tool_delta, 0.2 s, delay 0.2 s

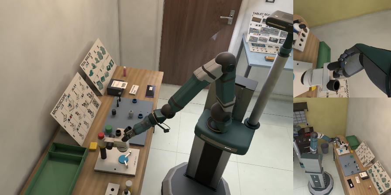R -50 1023 868, -62 76 21, -63 -31 -71, 22, tips 15 27 124, 23 65 125, 6 65 125. Base. Camera 1321, 2 66 75, 100 -4 0

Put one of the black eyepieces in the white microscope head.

R498500492500500500508t500495500i500505500m500505500
